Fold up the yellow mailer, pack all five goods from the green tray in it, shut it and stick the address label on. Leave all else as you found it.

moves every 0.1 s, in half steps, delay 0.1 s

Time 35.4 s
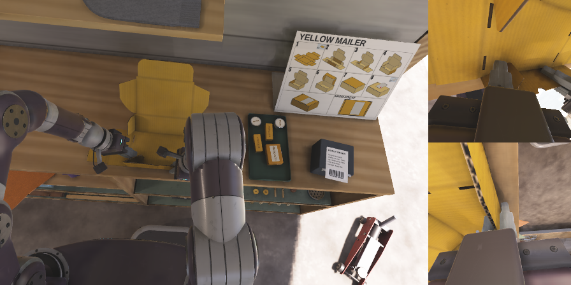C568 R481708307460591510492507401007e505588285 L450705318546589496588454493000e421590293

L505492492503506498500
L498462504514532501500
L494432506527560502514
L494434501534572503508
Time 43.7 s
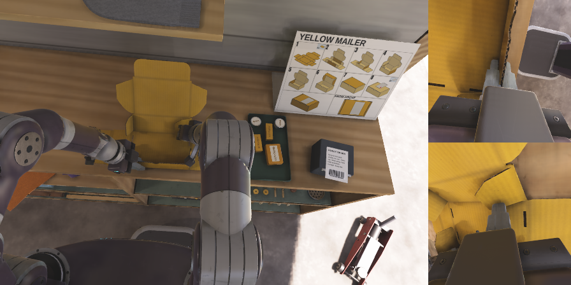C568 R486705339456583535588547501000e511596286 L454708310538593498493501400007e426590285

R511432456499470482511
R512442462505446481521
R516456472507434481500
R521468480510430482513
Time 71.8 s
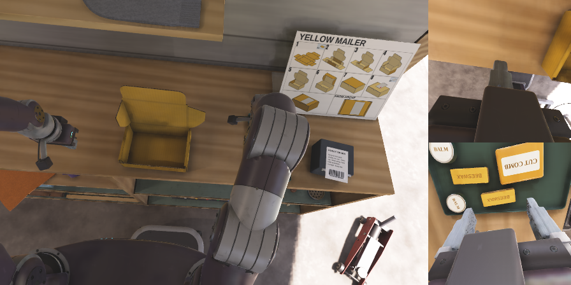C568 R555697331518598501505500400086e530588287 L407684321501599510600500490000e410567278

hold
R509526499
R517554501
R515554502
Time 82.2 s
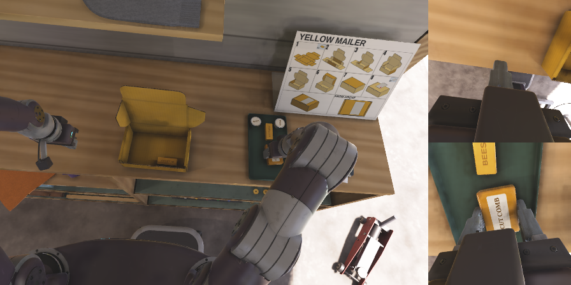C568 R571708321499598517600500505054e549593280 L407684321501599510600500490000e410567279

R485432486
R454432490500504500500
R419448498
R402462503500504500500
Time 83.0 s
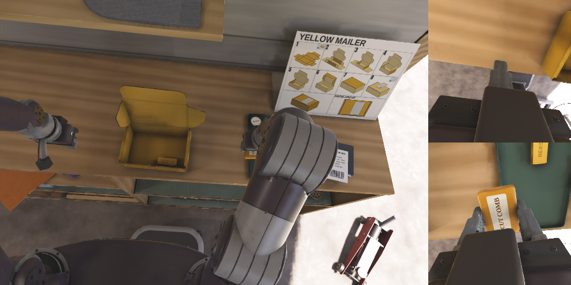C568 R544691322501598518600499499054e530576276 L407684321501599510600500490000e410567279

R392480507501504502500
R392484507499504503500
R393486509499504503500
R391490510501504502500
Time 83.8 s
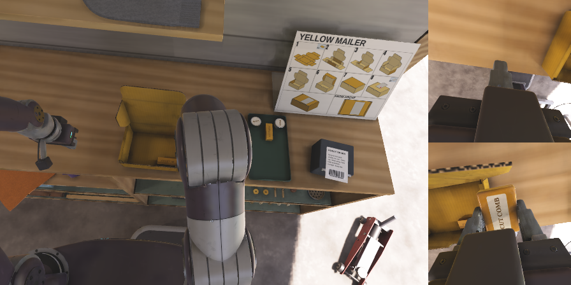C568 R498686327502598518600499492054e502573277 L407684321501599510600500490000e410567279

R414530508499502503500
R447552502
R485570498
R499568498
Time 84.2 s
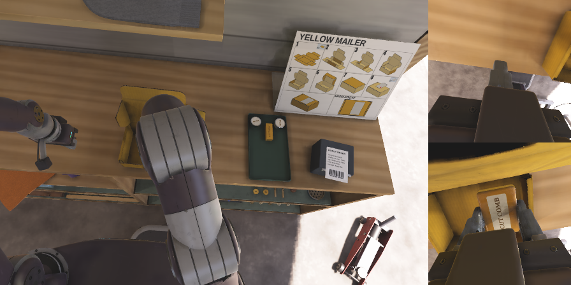C568 R480693330502599517599499490054e491579281 L407684321501599510600500490000e410567279

R502556499
R502542499
R502532499502500499514
R501518497502500499507
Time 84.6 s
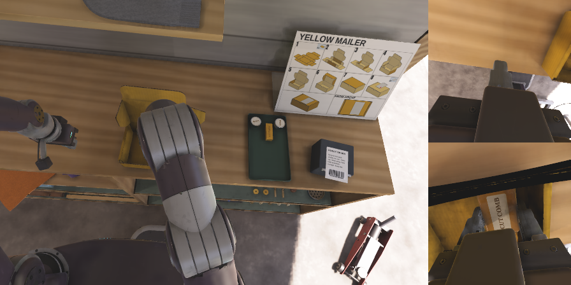C568 R480706330502599517599500490054e489589287 L407684321501599510600500490000e410567279

hold
hold
hold
hold
hold
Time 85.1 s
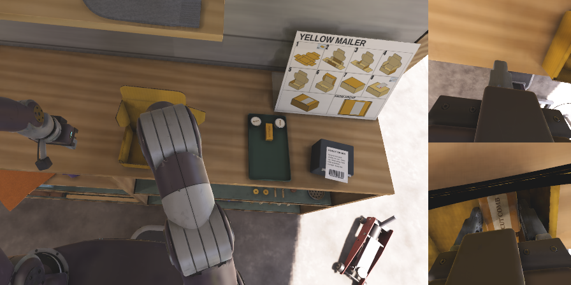C568 R480709330502598518599500490061e488590288 L407684321501599510600500490000e410567279

hold
R505500497
hold
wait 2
R500454496
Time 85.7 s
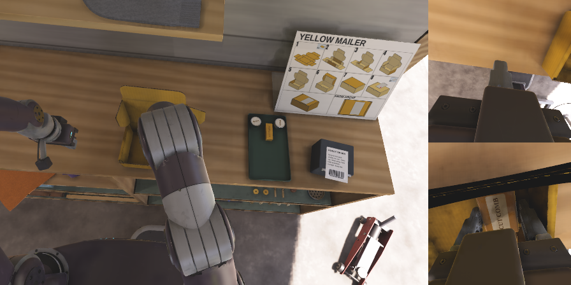C568 R480709330502598518599500490061e489591288 L407684321501599510600500490000e410567279

R500410493
R510400489
R526412489
R559444490
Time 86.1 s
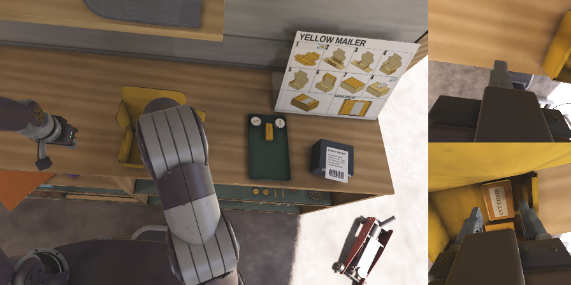C568 R481694329502598518599500490061e491580281 L407684321501599510600500490000e410567279

R591478492
R605494492
R605498492499500498503
R605498495
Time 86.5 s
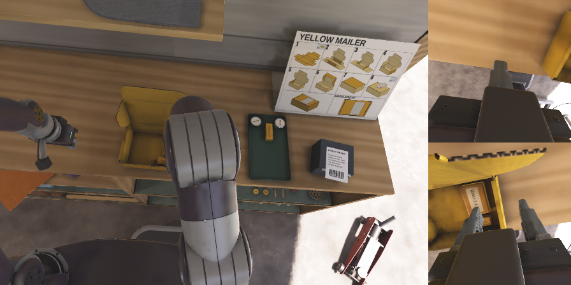C568 R498687327501598518600500490061e502573277 L407684321501599510600500490000e410567279

R604498498500498500494
R605502507
R603508515501500497493
R600514522501500497500
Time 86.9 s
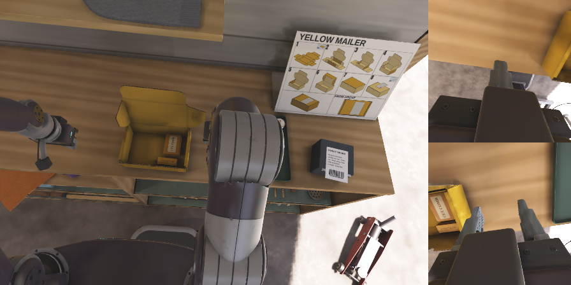C568 R520687326501598518600501491058e515573277 L407684321501599510600500490000e410567279

R597516525499500498497
R595516529
R593516535501498497496
R594516536
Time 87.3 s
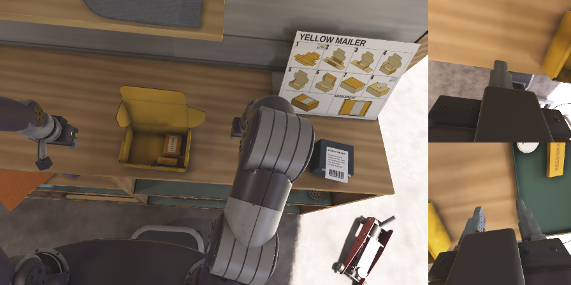C568 R541691332501599517600501491053e527580281 L407684321501599510600500490000e410567279

R594516536502500499497
R594518536502500499500
R590518532
R555510518
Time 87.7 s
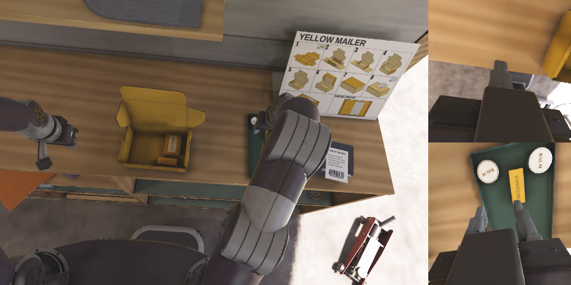C568 R562695340500599517600501493046e539590285 L407684321501599510600500490000e410567279

hold
hold
hold
R500498500
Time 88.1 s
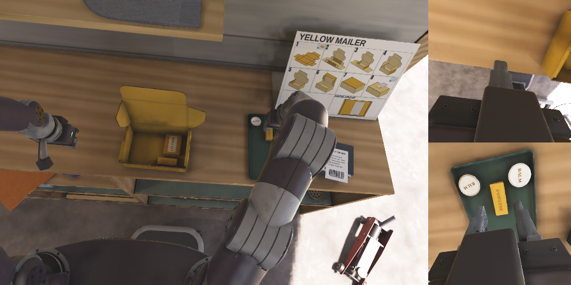C568 R569696342501599517600500493046e543594286 L407684321501599510600500490000e410567279

hold
R500514500500498500496
R499540503
R500554507
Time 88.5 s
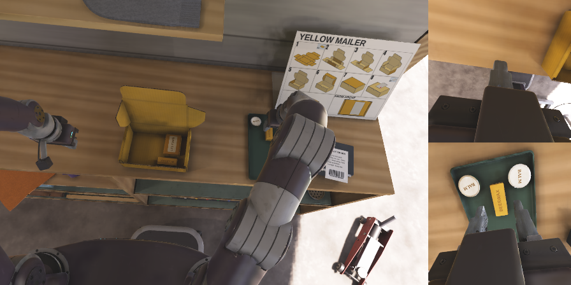C568 R569699342501599517600500493042e544598287 L407684321501599510600500490000e410567279

R501550509
R500532504
R500512500
hold
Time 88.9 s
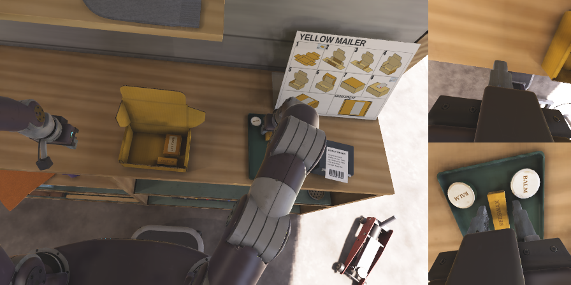C568 R569708344501599517600500493042e544604290 L407684321501599510600500490000e410567279

hold
R499496498502500499479
R499498498
hold
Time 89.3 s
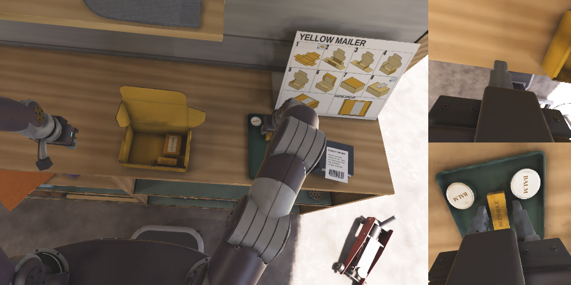C568 R569708344501598517600500493030e545604290 L407684321501599510600500490000e410567279

hold
hold
R499498498500500500495
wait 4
R497498499
hold
hold
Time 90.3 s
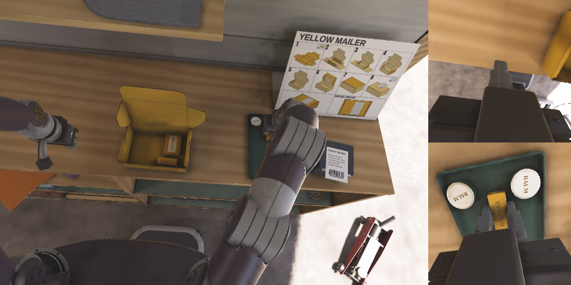C568 R569708344501598517600500493025e544604290 L407684321501599510600500490000e410567279

hold
R495462489
R488428477
R462428457500502500500
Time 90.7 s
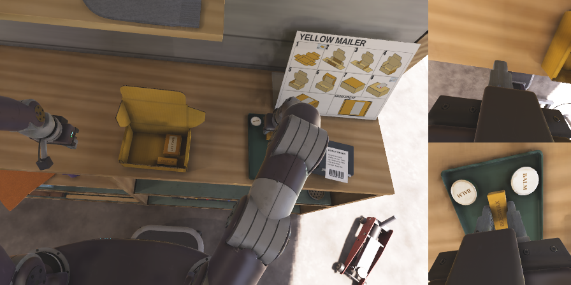C568 R569703343502598518600500493025e544601289 L407684321501599510600500490000e410567279

R434444444
R413458445498502501500
R403466451
R398474459
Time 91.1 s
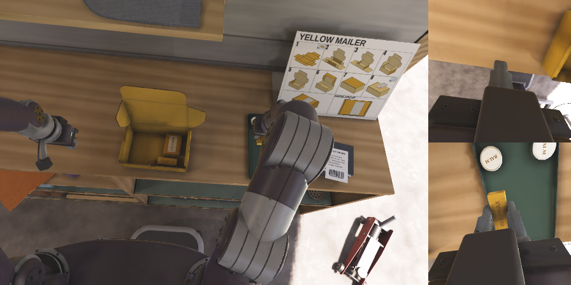C568 R554692333502598518600499492025e535584282 L407684321501599510600500490000e410567279

R393478466498502501500
R393480474
R390482477
R392486484499500503500
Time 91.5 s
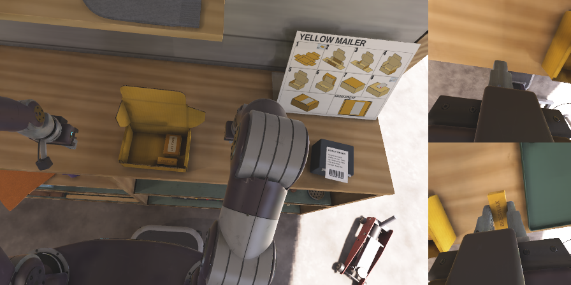C568 R530688327503598518600499491025e522575277 L407684321501599510600500490000e410567279

R391490489
R389494497
R387498503
R386500508
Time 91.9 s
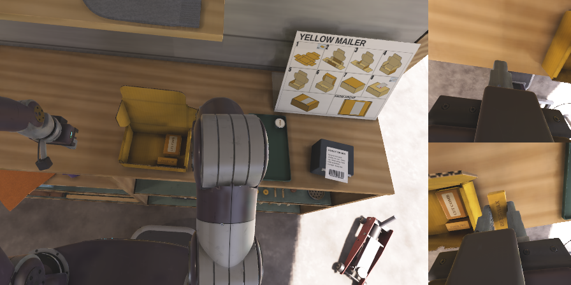C568 R507686326503598518600499490025e508572276 L407684321501599510600500490000e410567279

R386502513
R386500513499502503500
R389500513
R394508510501500502500
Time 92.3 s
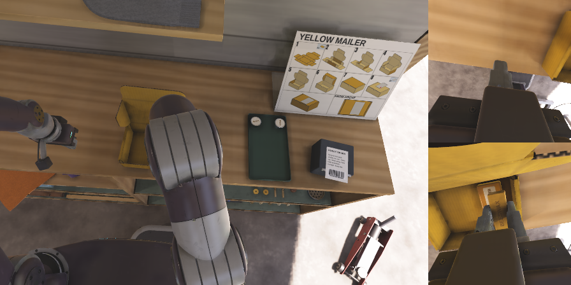C568 R479686330503599517599499489025e491576278 L407684321501599510600500490000e410567279

R403522505
R438550502
R479572501
R499570498
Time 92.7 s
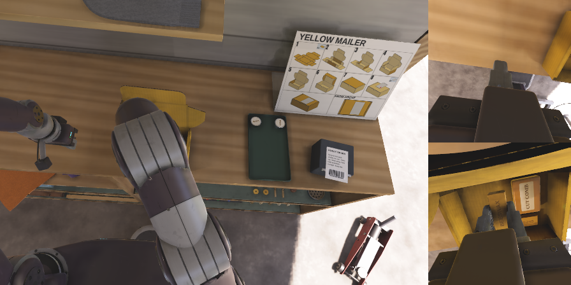C568 R465695332503599517599499490025e483583281 L407684321501599510600500490000e410567279

R504560495
R502548496
R501536497501500502515
R502520499501500502507
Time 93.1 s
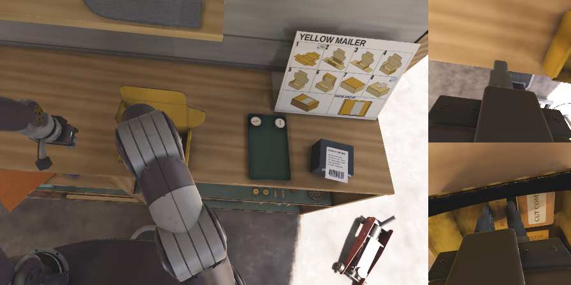C568 R465707332502598517599500490025e481592286 L407684321501599510600500490000e410567279

Re496502509 Le500502500
hold
hold
hold
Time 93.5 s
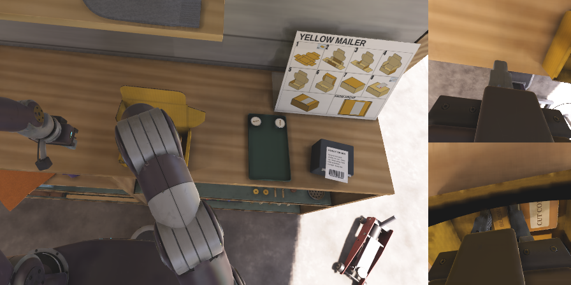C568 R466709332502598517599500490032e480593287 L407684321501599510600500490000e410567279

hold
hold
hold
R503498498
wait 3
R500454496
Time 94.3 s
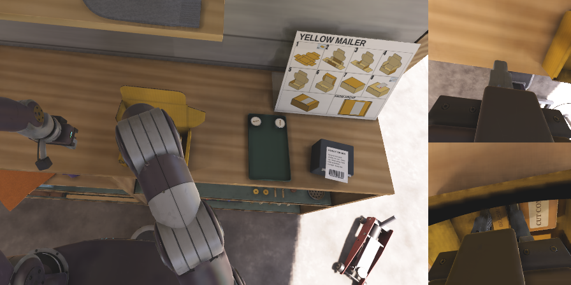C568 R466709332502598517599500490032e480593287 L407684321501599510600500490000e410567279

R502412492
R515402486
R534412486
R565442488
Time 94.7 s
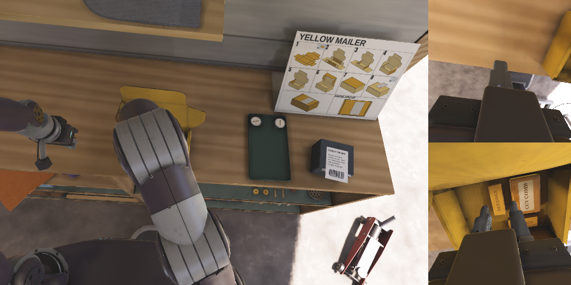C568 R468692330501598518599500490032e483582281 L407684321501599510600500490000e410567279

R594476490
R607492491
R609494490
R608496489
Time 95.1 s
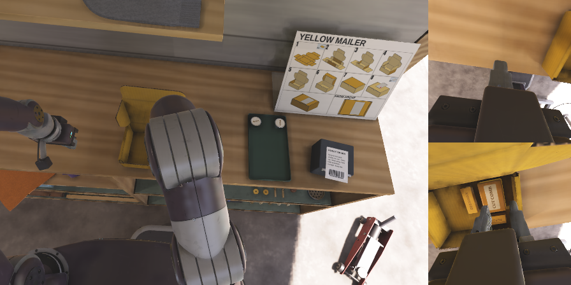C568 R487687328501598518599501490032e495574277 L407684321501599510600500490000e410567279

R609500488
R610504492
R609504499501500497503
R607506507
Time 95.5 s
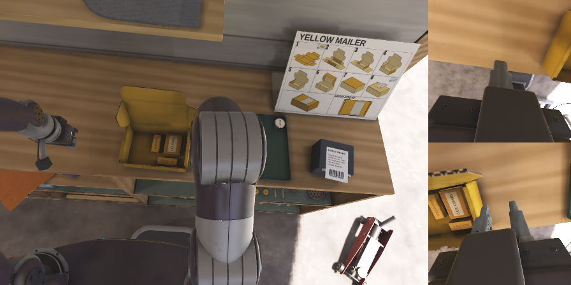C568 R511687326501598518599501490032e508572277 L407684321501599510600500490000e410567279

R606508513499502498506
R602510522
R600510530501500497504
R597510537501500497500
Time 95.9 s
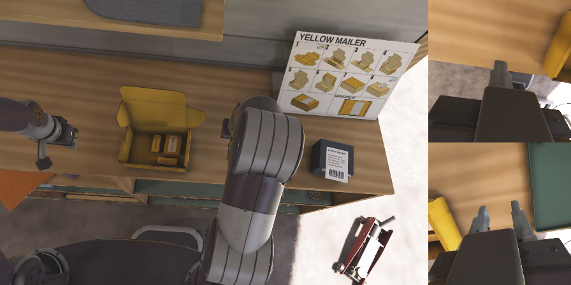C568 R533689330501599517599501490042e521576279 L407684321501599510600500490000e410567279

R598512541501500497504
R600512545
R597514544502500499504
R595514541
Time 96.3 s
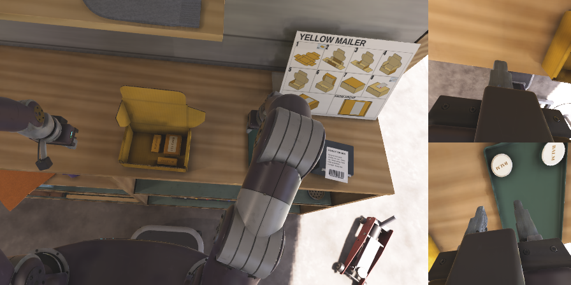C568 R555692339501599517599500490050e533584283 L407684321501599510600500490000e410567279

R594512539501502497504
R593514542
R586516542
R556510527502500499500
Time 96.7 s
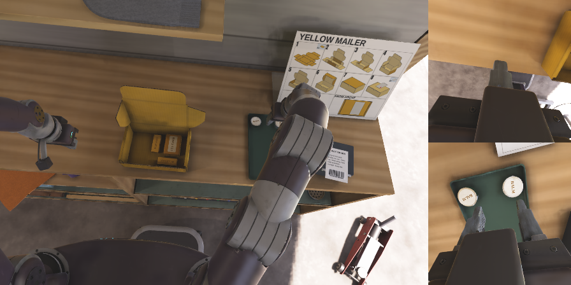C568 R575695348501599517599500489054e544598288 L407684321501599510600500490000e410567278

hold
R502498499
hold
R499502498
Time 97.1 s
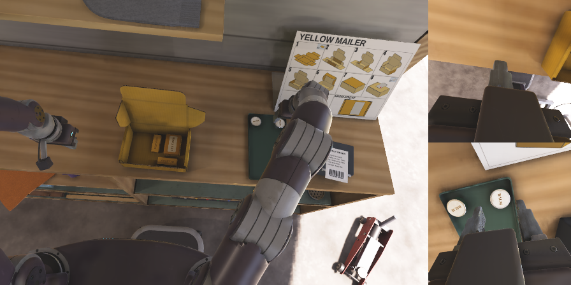C568 R580696350502598517599500490054e548605289 L407684321501599510600500490000e410567278

R500526504
R502548508
R502546508
R501530506
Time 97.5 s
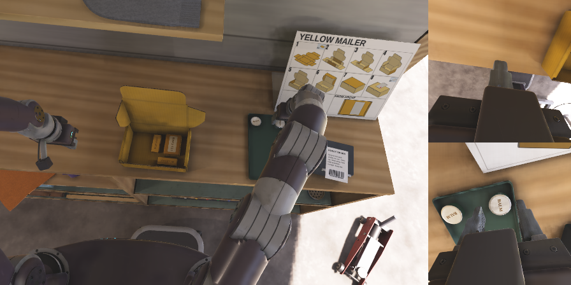C568 R580704352502599517599500489054e549610290 L407684321501599510600500490000e410567278

R498514501
R496502498
R487496498
R478498499
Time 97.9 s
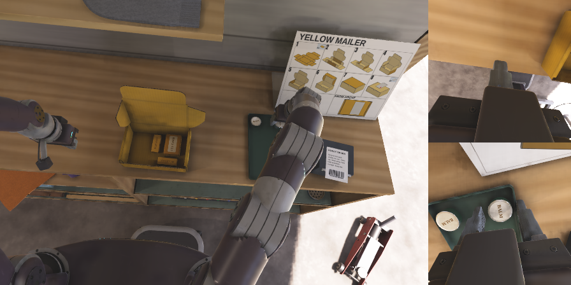C568 R580707352502598517599500489054e549614291 L407684321501599510600500490000e410567278

R472500500
R473500502
R484504500
R496508498
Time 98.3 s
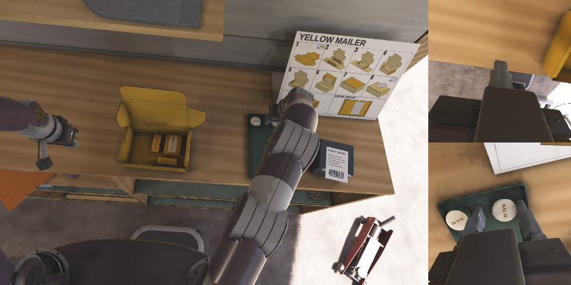C568 R575707353502598517599500489054e546612292 L407684321501599510600500490000e410567278

R501506497
hold
R499498498
R498498497500500500480
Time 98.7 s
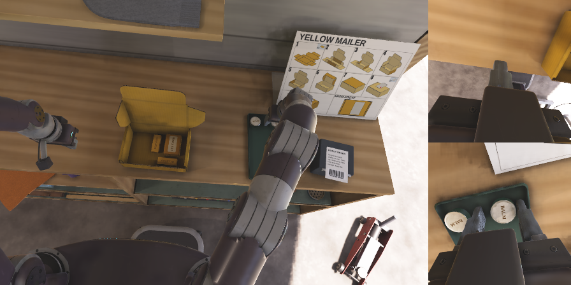C568 R575708353502598517599500489054e546613292 L407684321501599510600500490000e410567278

hold
R499498498
hold
hold
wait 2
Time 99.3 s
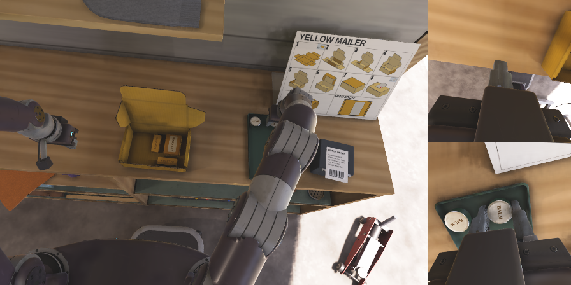C568 R575709353502599517599500489039e546613292 L407684321501599510600500490000e410567278

hold
R496498498
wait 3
R497464490
R488432479
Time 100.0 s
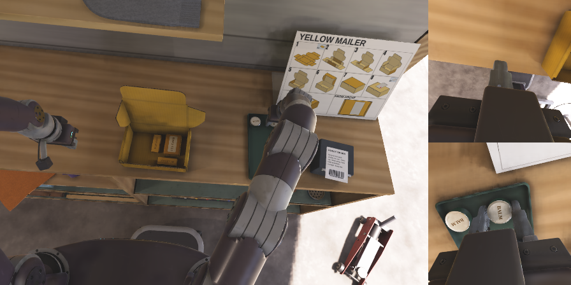C568 R574708353502599517599500489039e546610292 L407684321501599510600500490000e410567278

R460432461
R433454443
R417468436
R411476434
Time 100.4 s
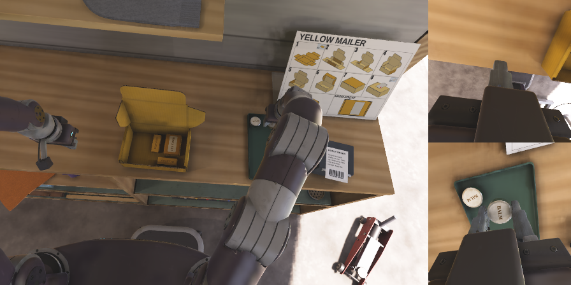C568 R567697346502598518599500489039e541595287 L407684321501599510600500490000e410567278

R407478435
R408478437
R410478436
R411478434
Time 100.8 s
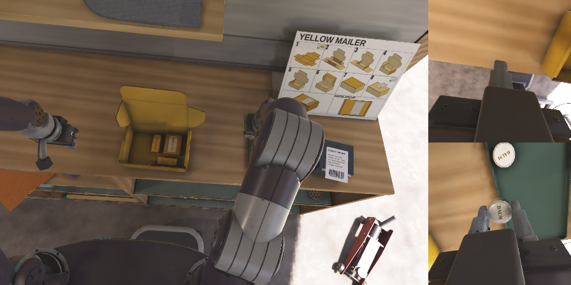C568 R547692332503598518599499489039e530581281 L407684321501599510600500490000e410567279

R409480438
R406482445e449462477 Le499500498
R400484455
R395486465
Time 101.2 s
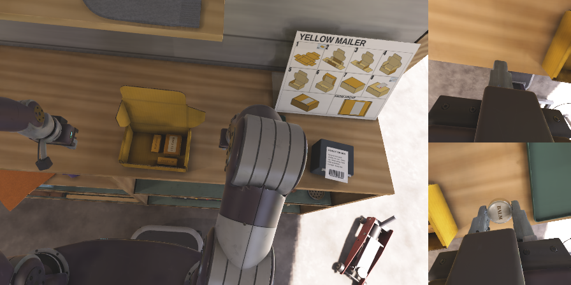C568 R527688320503598518599499489039e518571274 L407684321501599510600500490000e410567278

R390492477
R388496488
R387500496
R391500501
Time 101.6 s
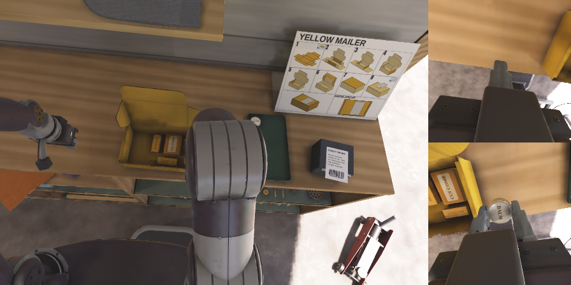C568 R503686316503598517599499489039e505569272 L407684321501599510600500490000e410567278

R389500502
R389500502
R390500499
R391500501
